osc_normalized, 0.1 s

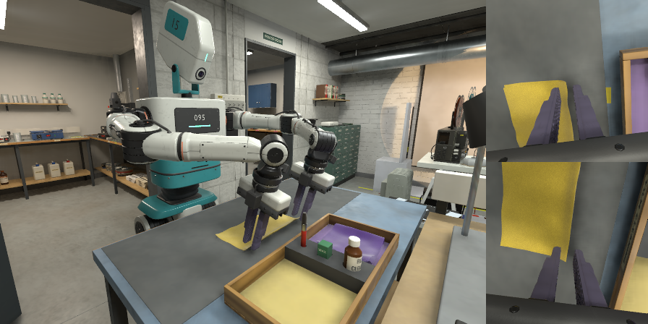R 515 -114 34, -26 0 -97, 97 -1 -26, 20. L 516 122 33, -26 0 -97, 97 0 -26, 20. Base. Camera 892 -532 364, -68 70 -20, 72 70 -1

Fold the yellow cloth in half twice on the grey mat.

[0.014, -0.012, 0.030, -0.002, -0.025, 0.013, 0.69, 0.018, 0.010, 0.029, -0.005, -0.025, -0.001, 0.69, 0.000, 0.000, 0.000]
